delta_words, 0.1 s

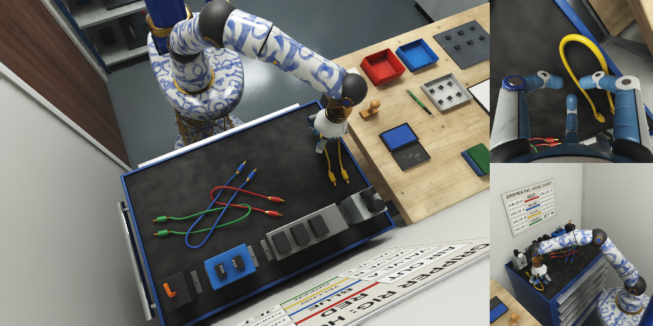R 230 768 367, 0 100 -1, 61 -1 -79, 27, tips 0 -22 133, 18 11 132, -18 11 133. Base. Camera 786, -1 94 35, 100 1 0

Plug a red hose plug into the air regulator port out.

R left 1 down 4 near 1 tipaway 0 open 1t500500501i501500500m499500500
